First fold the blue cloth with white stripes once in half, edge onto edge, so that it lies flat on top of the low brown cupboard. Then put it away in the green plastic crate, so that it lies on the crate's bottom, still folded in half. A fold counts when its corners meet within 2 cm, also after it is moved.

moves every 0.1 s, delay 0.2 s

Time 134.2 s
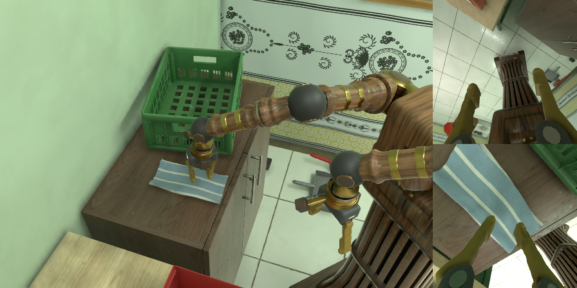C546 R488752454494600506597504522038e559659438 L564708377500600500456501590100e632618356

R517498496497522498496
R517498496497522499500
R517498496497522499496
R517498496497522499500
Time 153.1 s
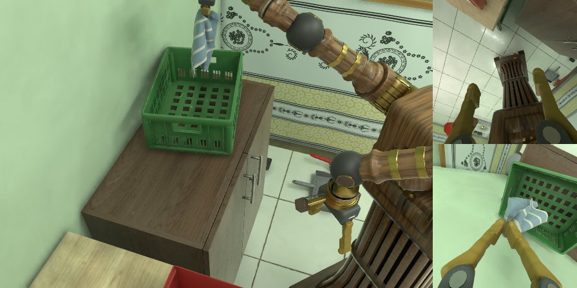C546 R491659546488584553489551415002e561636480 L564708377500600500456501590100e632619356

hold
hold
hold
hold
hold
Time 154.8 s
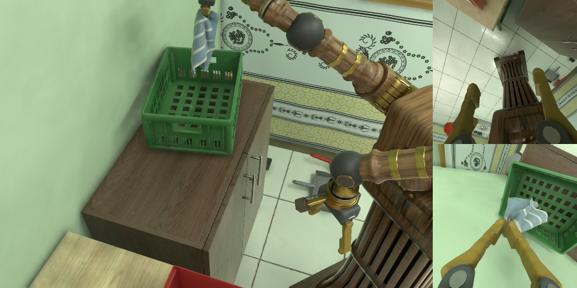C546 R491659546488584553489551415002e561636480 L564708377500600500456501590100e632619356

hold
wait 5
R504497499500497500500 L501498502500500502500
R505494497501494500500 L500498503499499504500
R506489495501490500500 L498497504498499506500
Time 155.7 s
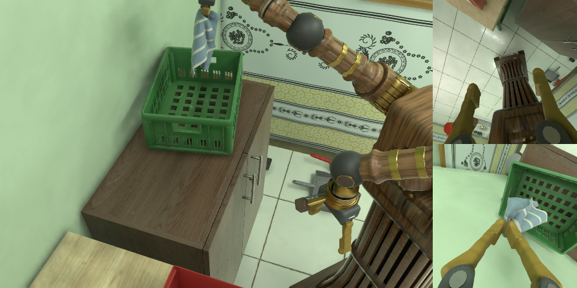C546 R491659546488584553489551415002e561636480 L564708377500600500456500590100e633618357

R507485492502486499500 L497497504498498507496
R507482489502482499500 L495496506499497509500
R507479487503478498500e506493487 L494495507499497511494
R508478484504474497500e508492486 L493495508501496513500
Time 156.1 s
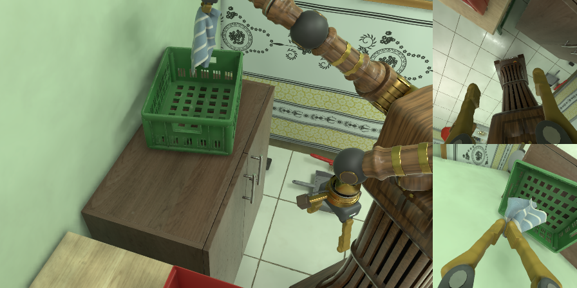C546 R491655545483584552498553415002e563633477 L563707378495600498455499589099e634617359

R507480482505471496500 L492494509502495514500
R507486480505469495500 L491495509505495515500
R506491478505468494500 L491494509506495515495
R506494476506467492500 L491495509508494514500
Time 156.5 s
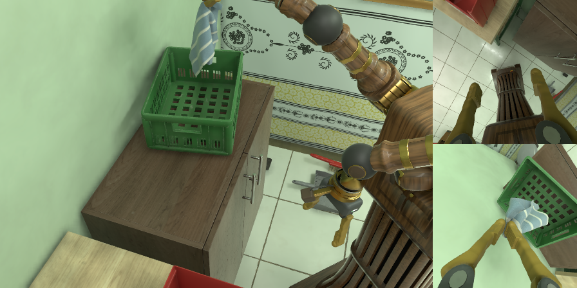C546 R493648538469582548529556423002e572624470 L560706381478598498451491587093e639614363

R505496473506466491500 L490495509510494513500
R504498471507464491500 L490496509512494513500
R503498468507463491500 L490496509514494512495
R503498466509462490500 L490496509516493511500
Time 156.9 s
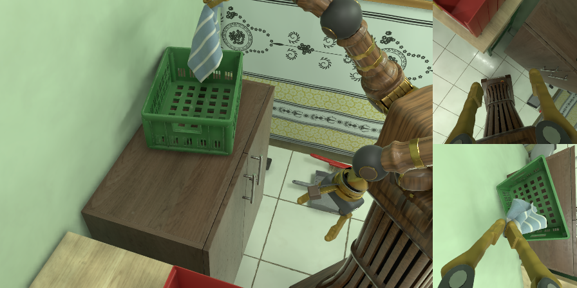C546 R494646529459583539562556446002e580618466 L556704384462592506448473581088e642612363

R502498464509461490500 L490496509517493510500
R501499463510460490500 L489497509518492509500
R501498462511460491500 L489497509519492508495
R501498462512459491500 L489497509520492507500
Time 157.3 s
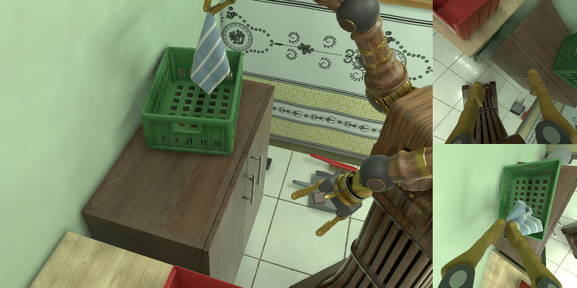C546 R494645519454584529583552481002e586615466 L552703387451585518446454571083e642612359

R501498461513459492500e493504497 L489497509521492507497
R501499461514458492500 L488498509521491506500
R501500462515458493500 L488498510522491504500
R501500464516458494500 L489498510523491503500
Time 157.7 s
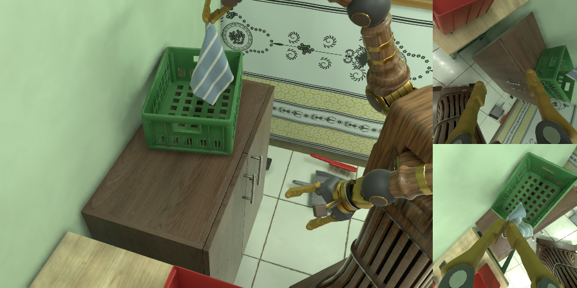C546 R493645505452586517586541531002e591612466 L548703389441574531445435552075e640615351

R501499464516458496500 L489498509523490503495
R501499464516458497500 L488498509524489503500
R501499466517459497500 L488498509524489502497
R501500467518459498500 L488498510525490502500e475542466
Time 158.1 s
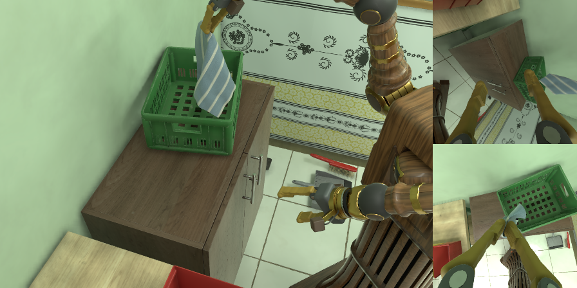C546 R493645490452587509555522581002e595610466 L542703393433560544443421522070e634623339

R500500467518458499500 L488499509525490502497e475545468
R500500466518458499500 L487499509525490501500
R501500467518458500500 L487499510525490501497
R501500467518458500500 L487499509526491501500
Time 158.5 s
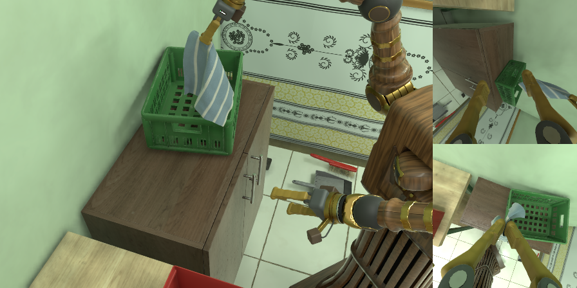C546 R492645477452587503508501600002e597609467 L537703396426544550444418489064e628634330

R501500467518457501500 L487500509526492501497
R500500467519457502500 L486500509526492502500
R500500467519457503500 L486500510526493502497
R500501467520457503500e475512493 L486501510526493502500
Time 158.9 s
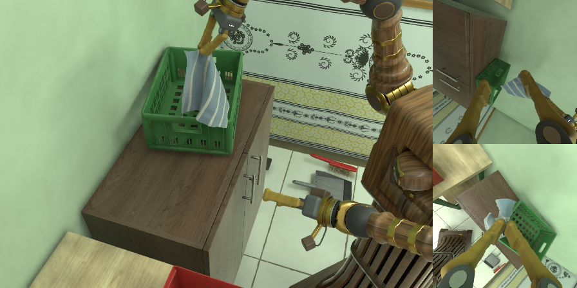C546 R491645465452587498457479588002e598609469 L532703399420528553447426458058e622650322

R501501467520457503500e474512491 L486501509526494502497
R501501467521456504500 L486502509526494503500
R500501468521456505500 L485502509526494503497
R500501468521456506500 L485502510525494504500
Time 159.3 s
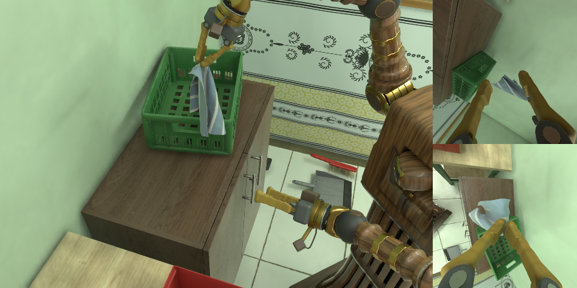C546 R491646453451587494422460547002e596609469 L526704402415510552452443433052e617672318

R500501468521456506500 L485502510525494504496
R500501468522456507500 L485502510525494505500
R500502468523457507500 L485502509524494505500e492559525
R500502470522459508500 L486502509523494506500e492554530
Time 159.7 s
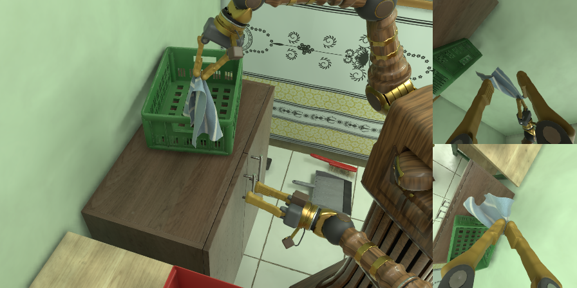C546 R490646441450586490415449488002e594610469 L520705405411492545460465415045e613693322

R500501472521461507500 L487502509521495507496e493546532
R501502476519466507500 L489503508518495506500e495540532
R501501480516471506500 L491502507515496506500e496531529
R502501485512478505500 L494501505511496505500
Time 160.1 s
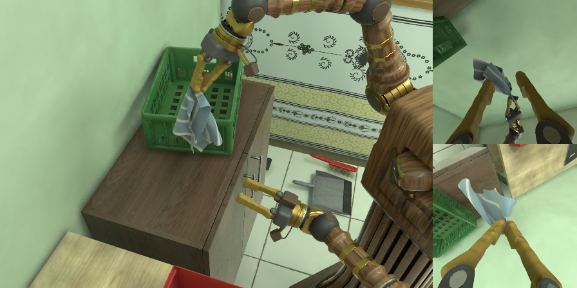C546 R489647432449585488434452442002e591612468 L515706407410477536467485407041e611706329

R502501489509484504500 L497500504508497504500
R502500495505490502500 L499499503
R502500498503495501500
hold
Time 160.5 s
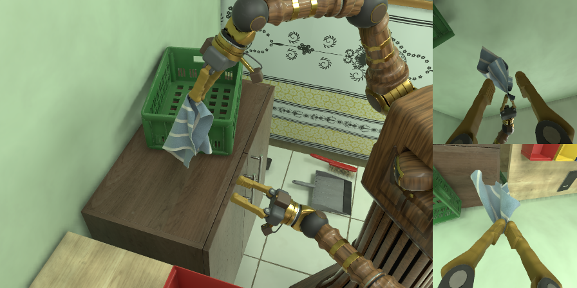C546 R488647425447584487460462417002e589613466 L511707409410466527472499404041e610716337

hold
hold
hold
hold
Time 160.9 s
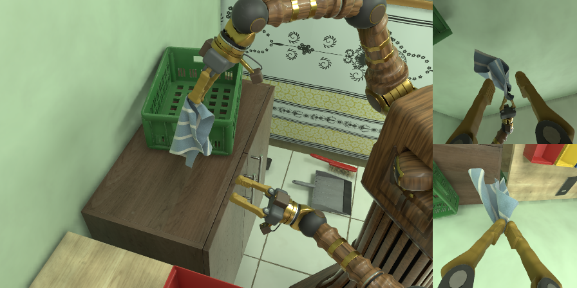C546 R488647424448584487462463415002e589613466 L511707409410466526472499404041e610716338

hold
hold
hold
hold
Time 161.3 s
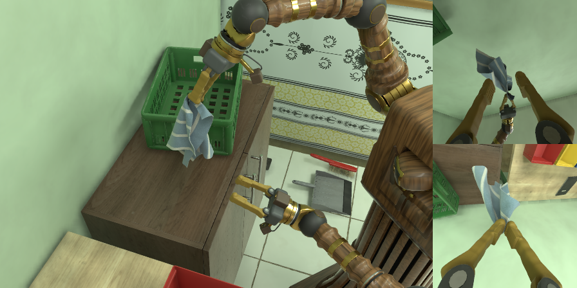C546 R488647424448584487462463415002e589613466 L511707409410466526472499404041e610716338

hold
hold
hold
hold
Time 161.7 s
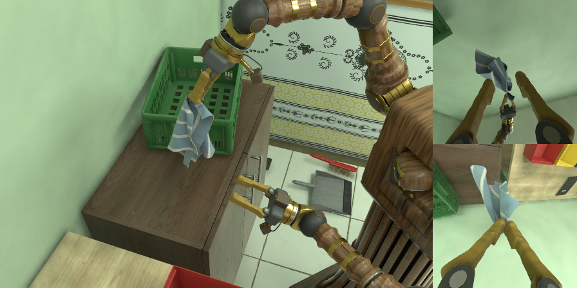C546 R488647424448584487462463415002e589613466 L511707409410466526472499404041e610716338

hold
hold
hold
hold
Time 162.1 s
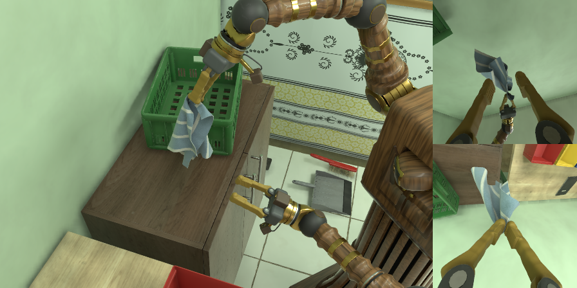C546 R488647424448584487462463415002e589613466 L511707409410466526472499404041e610716338

hold
hold
hold
hold
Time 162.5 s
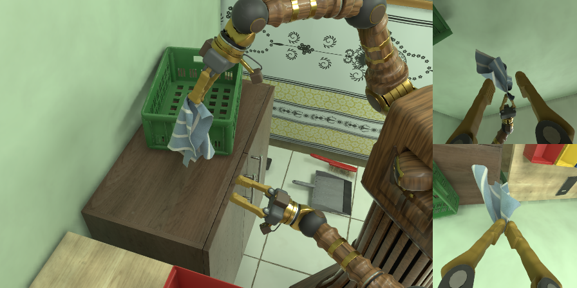C546 R488647424448584487462463415002e589613466 L511707409410466526472499404041e610716338

hold
hold
hold
hold
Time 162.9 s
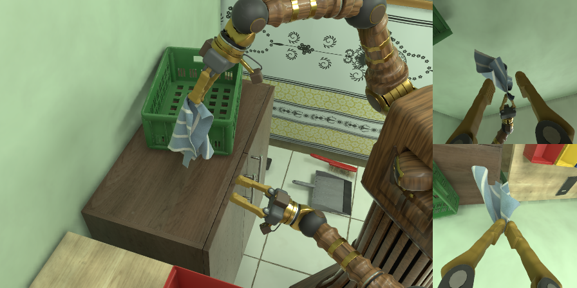C546 R488647424448584487462463415002e589613466 L511707409410466526472499404041e610716338

hold
hold
hold
hold
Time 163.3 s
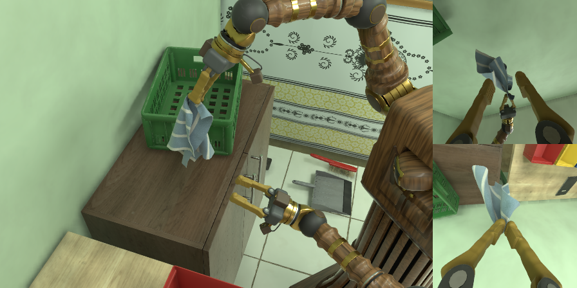C546 R488647424448584487462463415002e589613466 L511707409410466526472499404041e610716338

hold
hold
hold
hold
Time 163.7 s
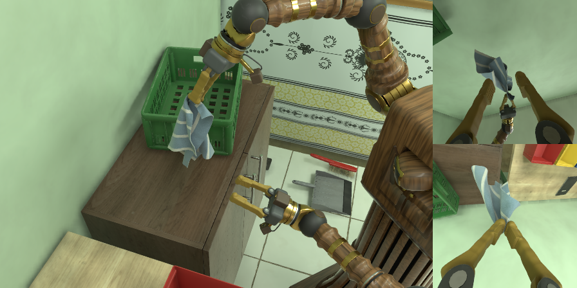C546 R488647424448584487462463415002e589613466 L511707409410466526472499404041e610716338

hold
hold
hold
hold
hold
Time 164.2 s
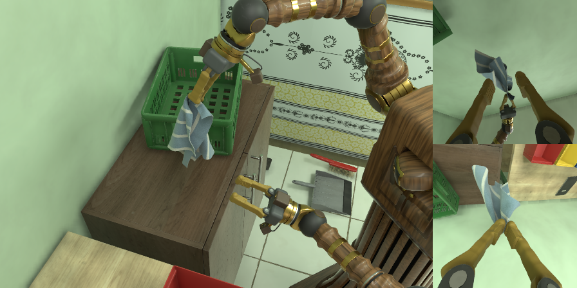C546 R488647424448584487462463415002e589613466 L511707409410466526472499404041e610716338

hold
hold
hold
hold
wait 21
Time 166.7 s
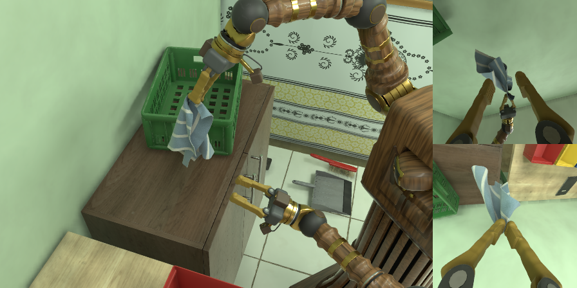C546 R488647424448584487462463415002e589613466 L511707409410466526472499404041e610716338

hold
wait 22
R505499501498499500500 L500498502501500501497
R506498500496498499500 L499497503501500503495
R509496500494497498500 L497496504502500505500
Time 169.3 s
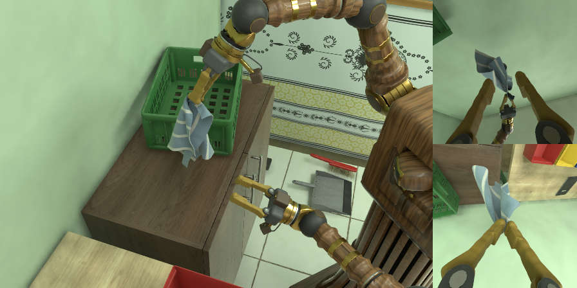C546 R488647424448584487462463415002e589613467 L511707409410466526472499404041e610716338

R510496499493495497500 L495495504502500506500
R512495498492494497500 L494494505502500507500
R512496498491494496500 L493493505502500507495
R512495499491494495500 L494493506502500507500
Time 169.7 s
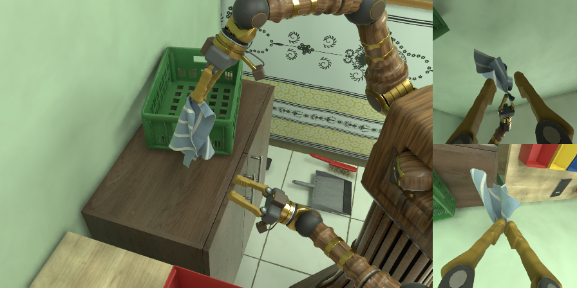C546 R490646424450584479465458416002e589612471 L509706410412460526472500404036e609717342

R512495499491494494500 L494494506502500507500
R512495498492494493500 L494494506502500507500
R512496498493494494500 L494495506502500507497
R510497499494495494500 L496495505501500506500
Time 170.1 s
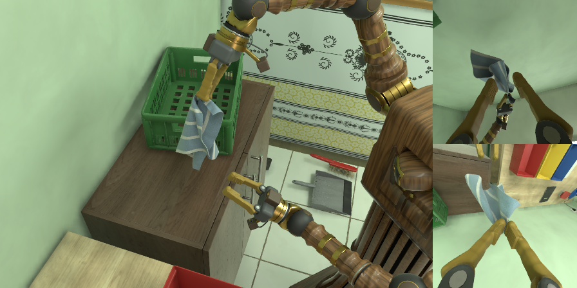C546 R493645423458584466468451419002e588613477 L506705412416452524472500404031e607717348

R509497499495497496500 L499496504501500505500
R506498500497498497500 L501496502
R505499500499499499500
hold
